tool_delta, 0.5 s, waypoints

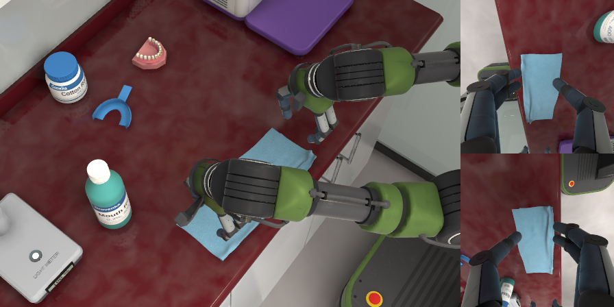R 145 977 624, -4 100 3, 76 5 -65, 50, tips 0 -34 146, 12 33 146, -12 33 146. L -22 976 433, -4 100 3, -69 -5 72, 50, tips 0 34 145, 12 -33 146, -12 -33 147. Camera 1104, 1 87 49, 100 -1 0

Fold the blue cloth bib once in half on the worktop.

R500490478495500500499t500501500i500500500m500500500 L501510479505499500501t500500500i500500500m500500500
